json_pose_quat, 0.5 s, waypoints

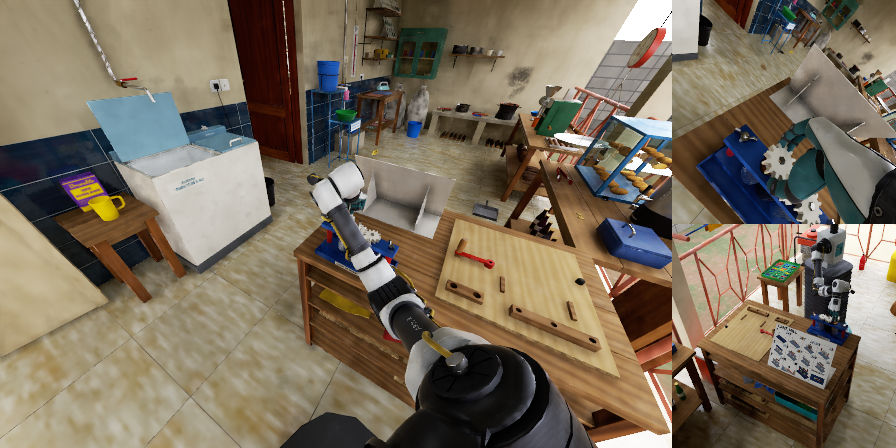R 523 -497 981, 1 0 -100, 55 -84 1, 46, tips 15 14 124, 24 76 126, 6 76 126, -10 43 56, -22 42 51. Base. Head -40 36. Camera 86 -61 1432, 59 -52 -62, -64 -76 3
{"arm": {"position": [0.523, -0.497, 0.981], "rotation": [0.002, 0.959, 0.284, 0.003], "gripper": 0.046, "thumb": [0.015, 0.014, 0.124], "index": [0.024, 0.076, 0.126], "middle": [0.006, 0.076, 0.126], "ring": [-0.010, 0.043, 0.056], "little": [-0.022, 0.042, 0.051]}, "base": [0.000, 0.000, 0.000], "head": [-0.700, 0.620]}

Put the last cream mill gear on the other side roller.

{"arm": {"position": [0.523, -0.498, 0.968], "rotation": [0.008, 0.961, 0.276, 0.001], "gripper": 0.031, "thumb": [0.017, 0.033, 0.121], "index": [0.024, 0.067, 0.124], "middle": [0.005, 0.065, 0.123], "little": [-0.021, 0.041, 0.052]}}
